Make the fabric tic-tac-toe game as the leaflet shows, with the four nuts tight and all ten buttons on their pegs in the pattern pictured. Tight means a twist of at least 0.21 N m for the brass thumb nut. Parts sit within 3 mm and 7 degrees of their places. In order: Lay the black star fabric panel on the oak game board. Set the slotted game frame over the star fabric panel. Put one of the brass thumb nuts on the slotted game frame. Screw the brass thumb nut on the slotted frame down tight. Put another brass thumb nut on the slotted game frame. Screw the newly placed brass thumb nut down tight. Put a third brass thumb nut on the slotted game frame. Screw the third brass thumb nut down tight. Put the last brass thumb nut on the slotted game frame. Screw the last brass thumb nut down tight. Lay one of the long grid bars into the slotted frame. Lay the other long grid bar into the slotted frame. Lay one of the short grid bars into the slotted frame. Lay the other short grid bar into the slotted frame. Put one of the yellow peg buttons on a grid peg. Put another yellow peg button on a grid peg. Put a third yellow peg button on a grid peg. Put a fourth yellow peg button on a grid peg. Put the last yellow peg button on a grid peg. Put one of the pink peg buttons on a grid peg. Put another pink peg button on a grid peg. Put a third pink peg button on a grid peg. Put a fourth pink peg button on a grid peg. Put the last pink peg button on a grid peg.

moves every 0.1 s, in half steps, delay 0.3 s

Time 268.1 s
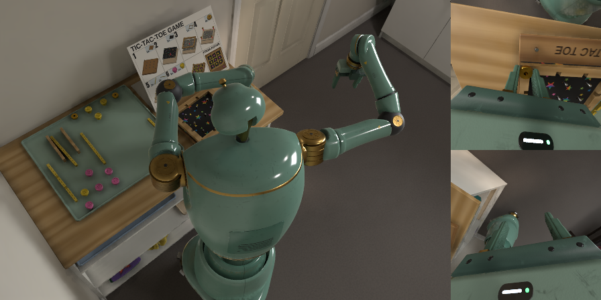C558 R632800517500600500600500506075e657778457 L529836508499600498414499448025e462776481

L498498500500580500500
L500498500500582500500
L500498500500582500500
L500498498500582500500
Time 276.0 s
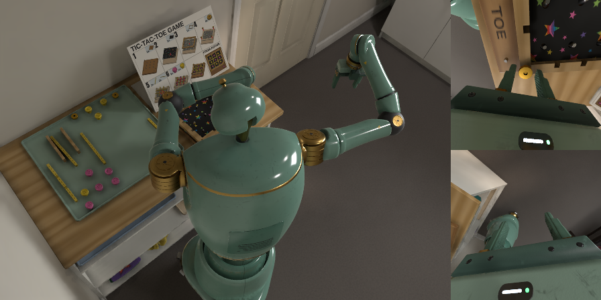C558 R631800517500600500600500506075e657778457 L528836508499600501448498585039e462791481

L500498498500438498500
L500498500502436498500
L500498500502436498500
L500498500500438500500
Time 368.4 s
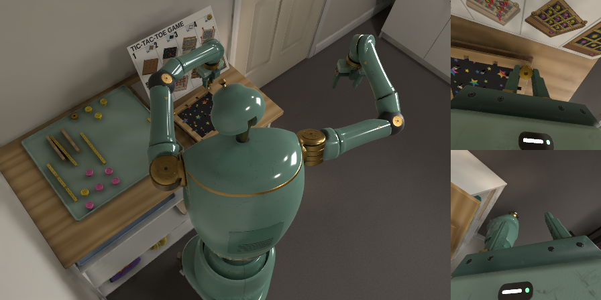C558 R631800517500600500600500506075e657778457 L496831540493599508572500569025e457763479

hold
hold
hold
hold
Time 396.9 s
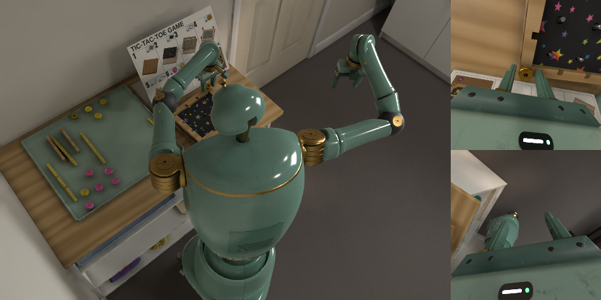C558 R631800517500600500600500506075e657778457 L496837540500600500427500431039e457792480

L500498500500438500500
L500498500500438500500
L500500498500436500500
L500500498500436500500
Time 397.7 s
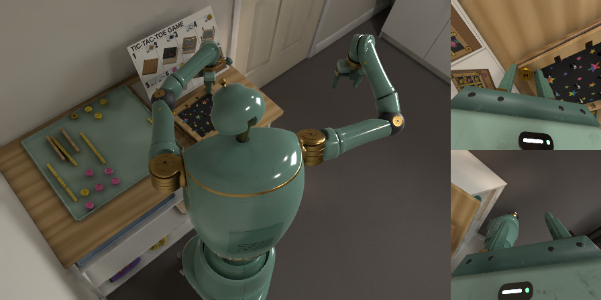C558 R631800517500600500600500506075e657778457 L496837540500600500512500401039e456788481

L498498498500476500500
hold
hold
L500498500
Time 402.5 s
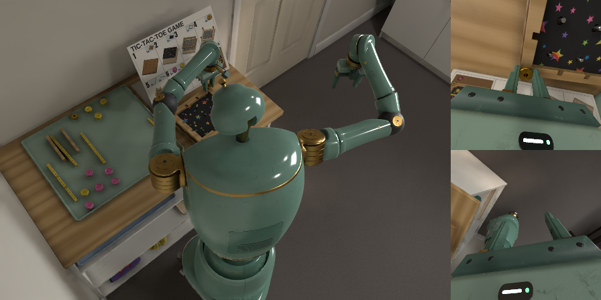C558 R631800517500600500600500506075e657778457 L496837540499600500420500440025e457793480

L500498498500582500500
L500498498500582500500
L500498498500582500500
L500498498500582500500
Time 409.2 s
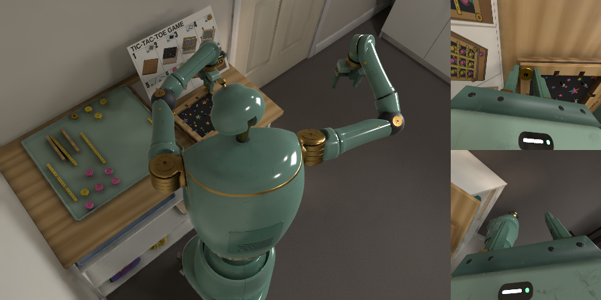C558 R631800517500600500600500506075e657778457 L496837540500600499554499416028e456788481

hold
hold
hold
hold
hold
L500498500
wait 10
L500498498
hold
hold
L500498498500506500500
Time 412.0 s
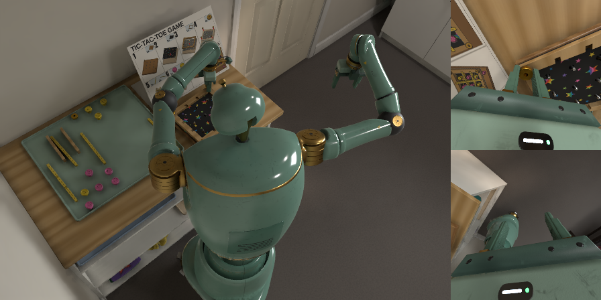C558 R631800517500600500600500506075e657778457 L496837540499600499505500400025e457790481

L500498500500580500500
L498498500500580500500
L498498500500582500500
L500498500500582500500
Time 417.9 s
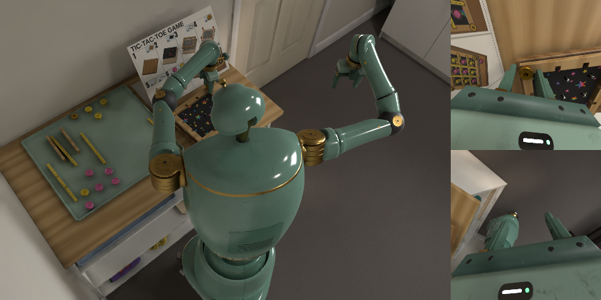C558 R631800517500600500600500506075e657778457 L496837540499600499545499411039e457789481

hold
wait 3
L500498498500500500496
hold
L500498500500500500496
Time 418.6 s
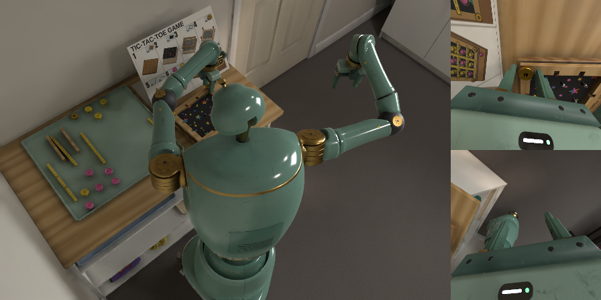C558 R631800517500600500600500506075e657778457 L496837540499600499554499416039e457789481

hold
L500498498500500500496
hold
L498500498500500500496
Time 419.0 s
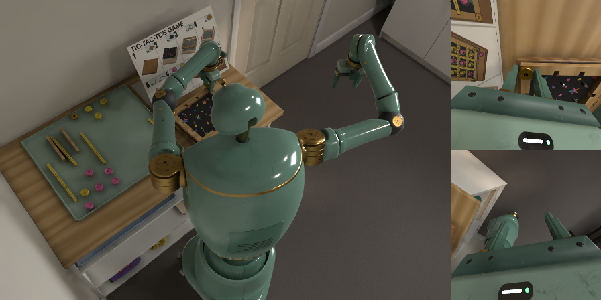C558 R631800517500600500600500506075e657778457 L496837540499600499554499416032e457789481

hold
L500500498500500500496
hold
hold
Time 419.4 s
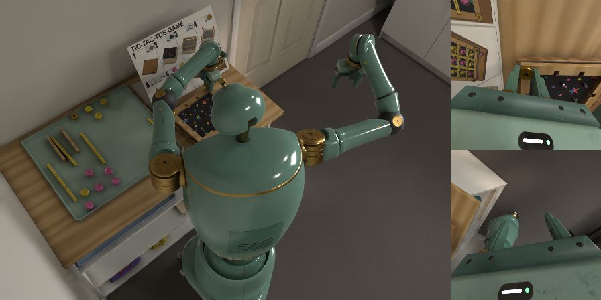C558 R631800517500600500600500506075e657778457 L496837540499600499555499416025e457789481

L500500500
hold
hold
hold
hold
L500498500
hold
hold
hold
hold
L500498498
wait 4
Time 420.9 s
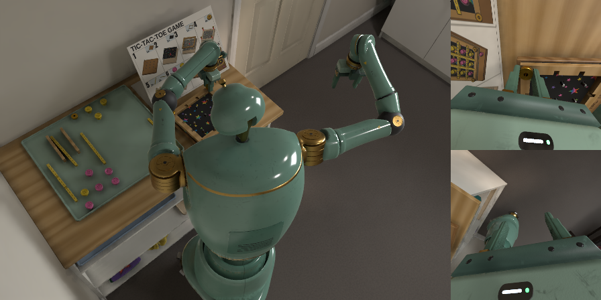C558 R631800517500600500600500506075e657778457 L496837540499600499554499416025e457789481

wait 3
L500498500500518500500
L500498500500550500500
L500498500500572500500
L500498498500580500500
L500498498500582500500
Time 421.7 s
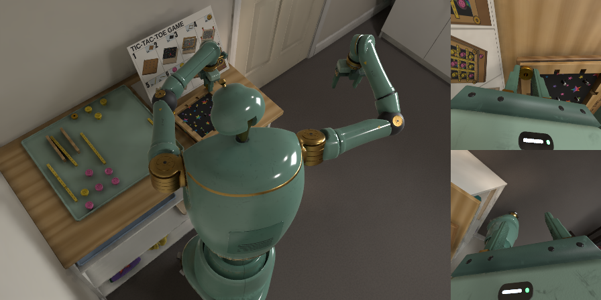C558 R631800517500600500600500506075e657778457 L496837540499600499546499411025e457789481

L500498498500582500500
L500498498500582500500
L500498498500580500500
L500498500500580500500
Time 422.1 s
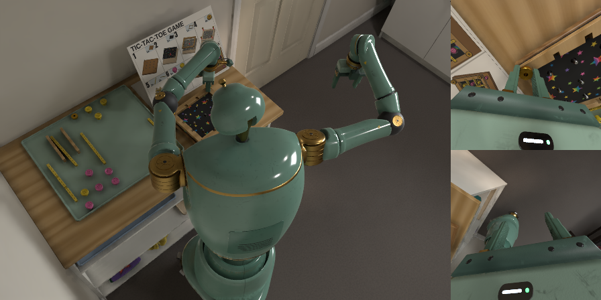C558 R631800517500600500600500506075e657778457 L496837540499600500489499401025e458791480

L500498500500582500500
L500498500500582500500
L500498500500582500500
L500498498500582500500
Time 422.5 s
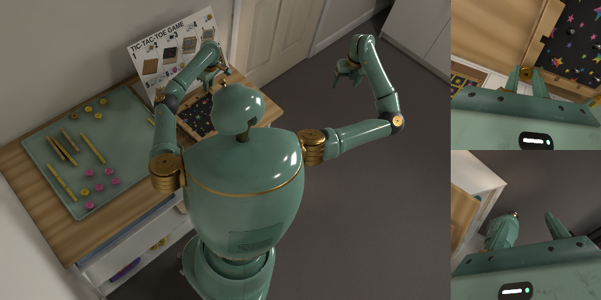C558 R631800517500600500600500506075e657778457 L496837540499600500436499423025e458794480

L498498498500582500500
L500498498500582500500
L500498498500582500500
L500498498500582500500
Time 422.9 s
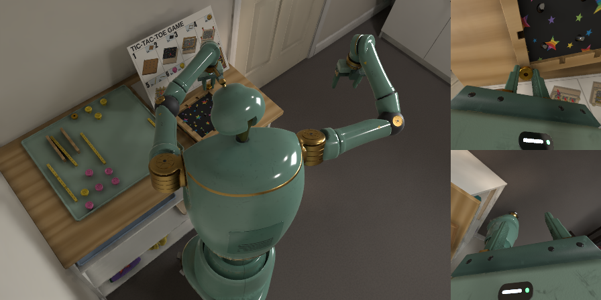C558 R632800517500600500600500506075e657778457 L496837540499600501404499474025e459796480

L500498498500580500500
L498498500500580500500
L498498500500582500500
L498498500500582500500
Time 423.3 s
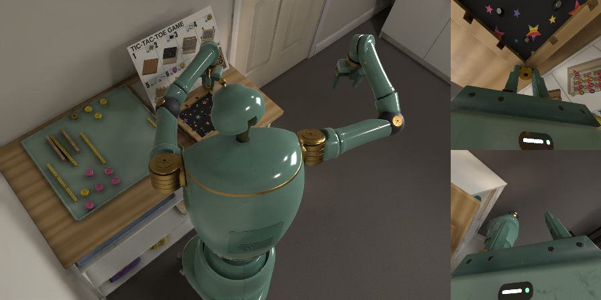C558 R631800517500600500600500506075e657778457 L496837540500600501405499533025e460798479

L498498498500564500500
L498498500500532502500
hold
hold
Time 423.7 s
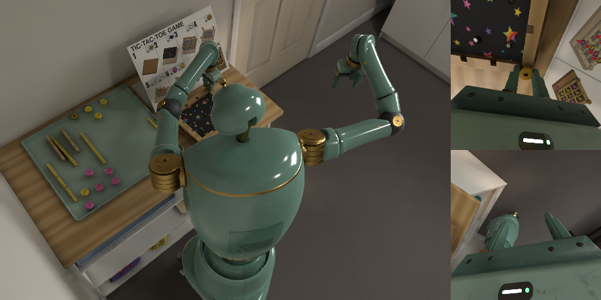C558 R632800517500600500600500506075e657778457 L496837540501600501439499579025e461800479

hold
L500500500500500500514
hold
hold
L500498498
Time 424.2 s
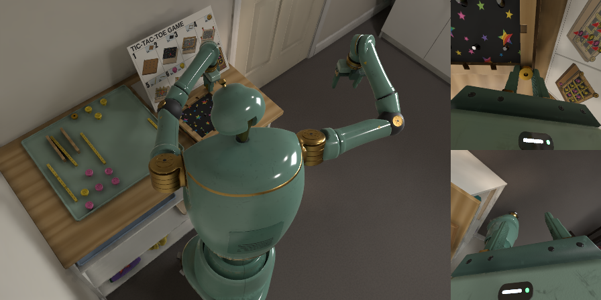C558 R632800517500600500600500506075e657778457 L496837540500600501446499584025e461800479

hold
hold
hold
hold
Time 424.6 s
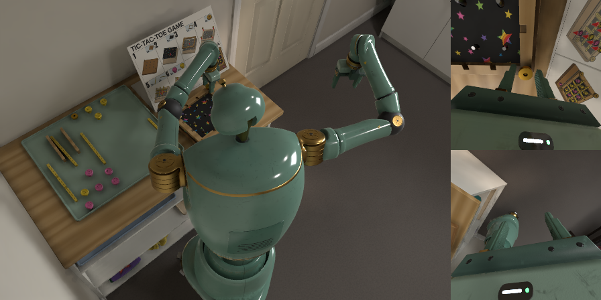C558 R631800517500600500600500506075e657778457 L496837540500600501446499584039e461800479

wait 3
L500498498500486500500
L500498498500462500500
L500498500500444500500
L498498500500436500500
L498498498500436500500
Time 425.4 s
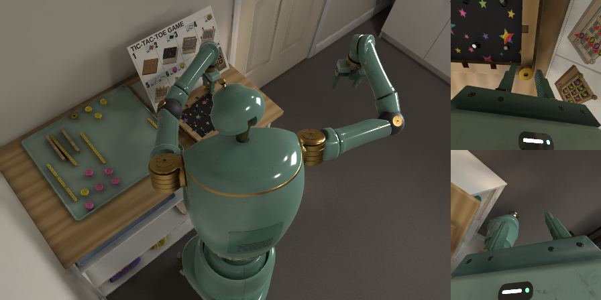C558 R631800517500600500600500506075e657778457 L496837540500600501440499580039e461800479

L500500498500436500500
L500500498500438500500
L500498500500438500500
L498498500502436500500
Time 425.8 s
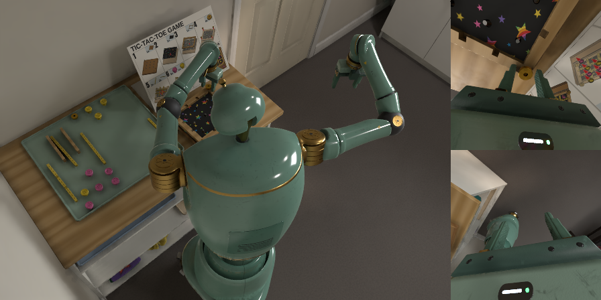C558 R631800517500600500600500506075e657778457 L496837540500600501411499545039e460798479

L498498498500436500500
L498498498500438500500
L500498498500438500500
L500500498500436500500
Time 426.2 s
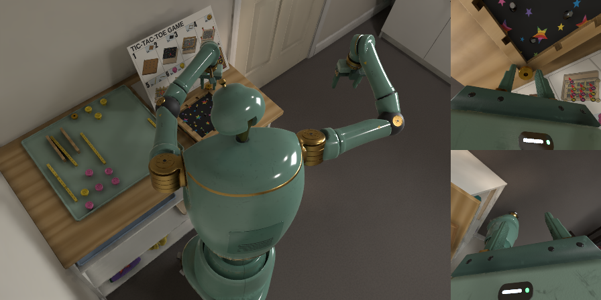C558 R632800517500600500600500506075e657778457 L496837540499600501400499500039e459797479

L500500500500436500500
L500498500500438500500
L500498498500438500500
L500498498500438500500
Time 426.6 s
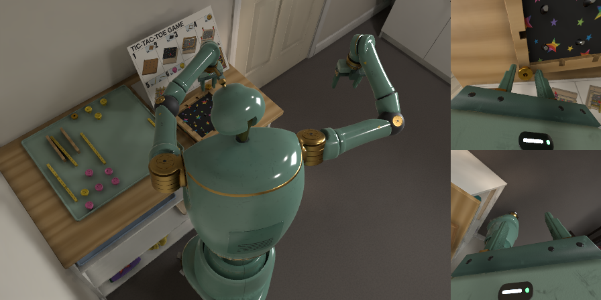C558 R631800517500600500600500506075e657778457 L496837540499600500411499455039e459796480

L500498498500436500500
L500498500500436500500
L500498500500438500500
L500500498500438500500
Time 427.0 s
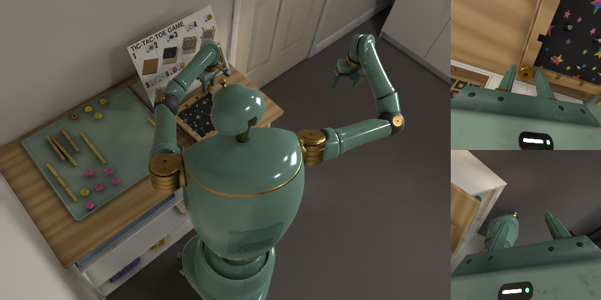C558 R631800517500600500600500506075e657778457 L496837540499600500440499420039e458794480

L500500498500436500500
L500498500500436500500
L500498500500438500500
L500498498500438500500
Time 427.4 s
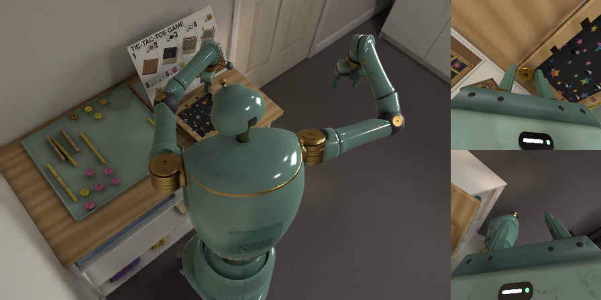C558 R631800517500600500600500506075e657778457 L496837540499600499482499402039e458792480

L498498498500436500500
L498498498500436500500
L500498498500452500500
L500498498500476500500
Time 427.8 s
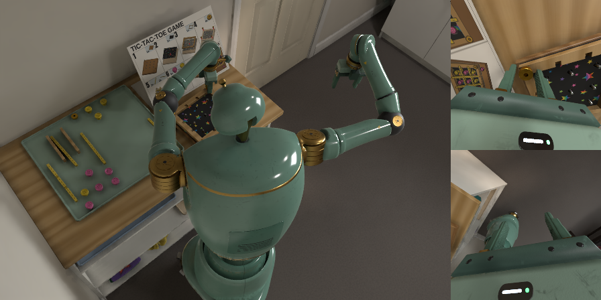C558 R631800517500600500600500506075e657778457 L496837540499600499529499404039e458791481

hold
L500500498
hold
hold
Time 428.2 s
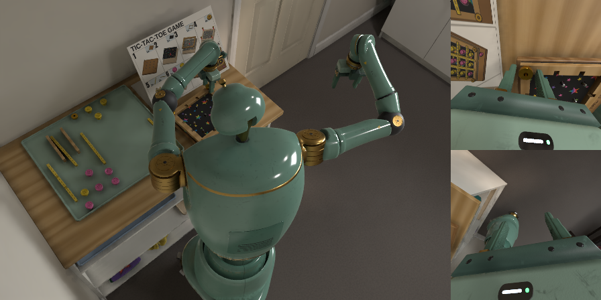C558 R632800517500600500600500506075e657778457 L496837540499600499555499416039e457789481

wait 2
L500498500500500500496
hold
L500498498502500500496
hold
L500500498500500500496
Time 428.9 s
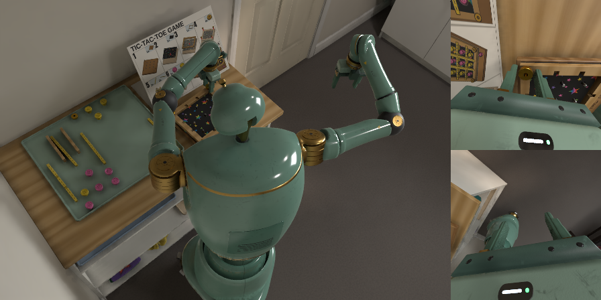C558 R631800517500600500600500506075e657778457 L496837540499600499554499416035e457789481

hold
L500498500500500500496
hold
L500498498500500498496
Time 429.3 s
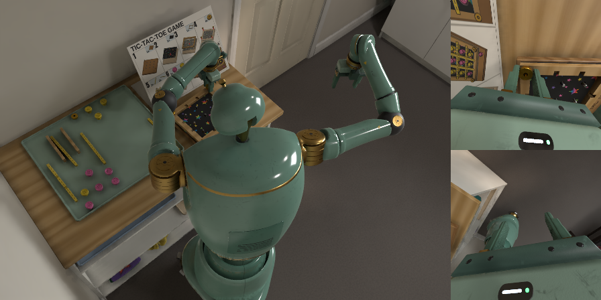C558 R631800517500600500600500506075e657778457 L496837540499600499554500416027e457790481

hold
hold
hold
hold
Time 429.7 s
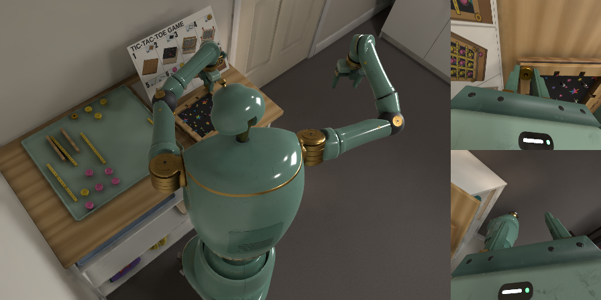C558 R631800517500600500600500506075e657778457 L496837540500600499554500416025e457790481

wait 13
L500498500500518500500
L500498500500550500500
L500498500500574500500
L500498498500580500500
L500498498500582500500
L500498498500582500500
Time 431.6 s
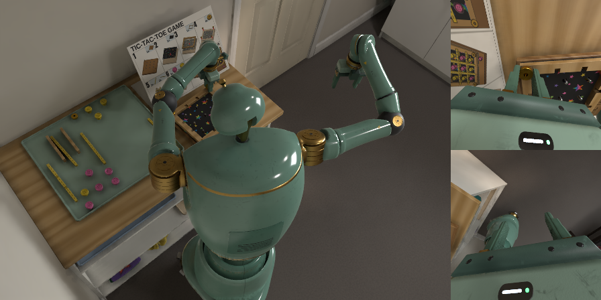C558 R631800517500600500600500506075e657778457 L496837540500600499540499408025e457790480

L500498500500582500500
L500498500500582500500
L500498500500582500500
L500498498500580500500
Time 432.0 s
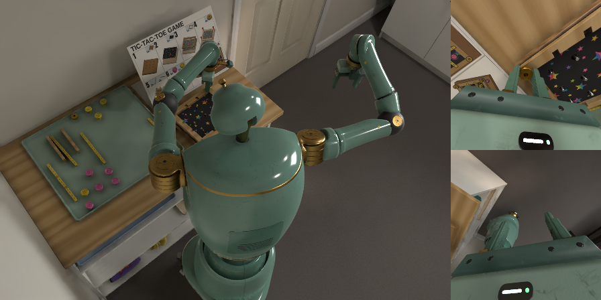C558 R631800517500600500600500506075e657778457 L496837540499600500481499402025e458793480

L500498498500580500500
L500498498500582500500
L500498498500582500500
L500498498500582500500
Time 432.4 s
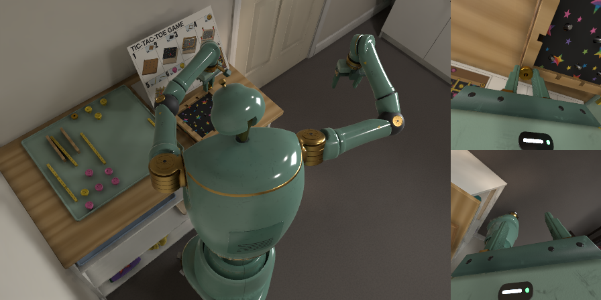C558 R631800517500600500600500506075e657778457 L496837540499600500430499429025e459795480

L500498500500582500500
L500498500500582500500
L500498500500582500500
L500498500500582500500
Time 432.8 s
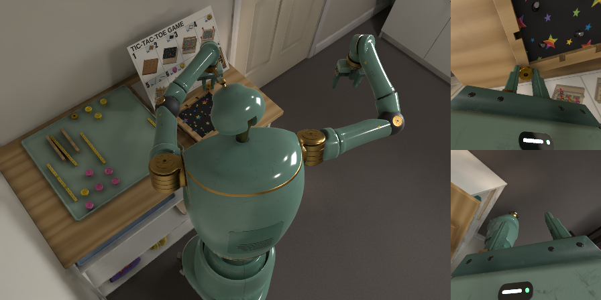C558 R631800517500600500600500506075e657778457 L496837540499600501402499481025e459797480

L500498498500580500500
L500498498500580500500
L500498498500582500500
L500498498500564500500
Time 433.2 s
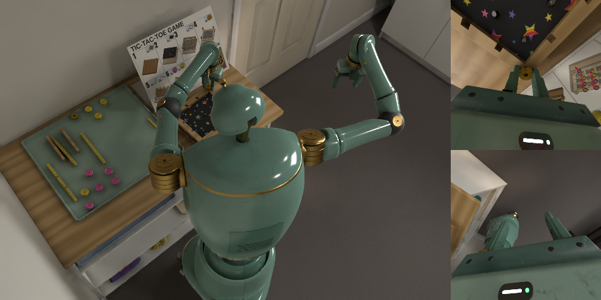C558 R631800517500600500600500506075e657778457 L496837540500600501408499540025e460799479

L500498498500532500500
hold
hold
L498498498500500500515
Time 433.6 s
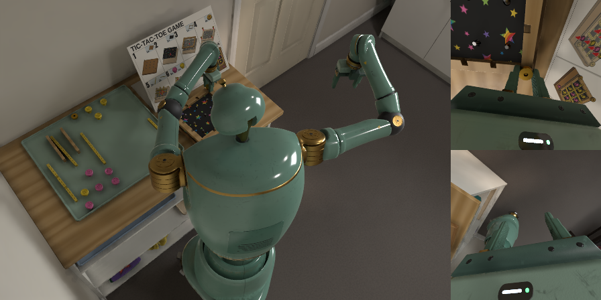C558 R631800517500600500600500506075e657778457 L496837540500600501443499582025e461800479

hold
hold
hold
hold
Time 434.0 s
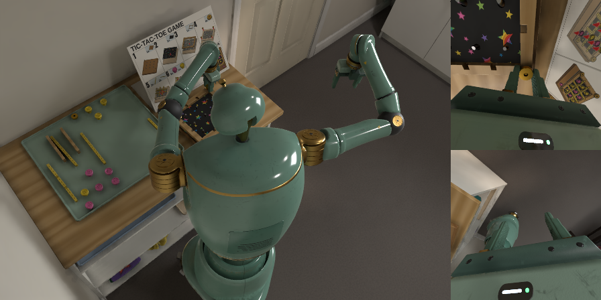C558 R631800517500600500600500506075e657778457 L496837540500600501446499584027e461800479

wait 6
L500498500500500500496
hold
L500498498500500500496
L500500498
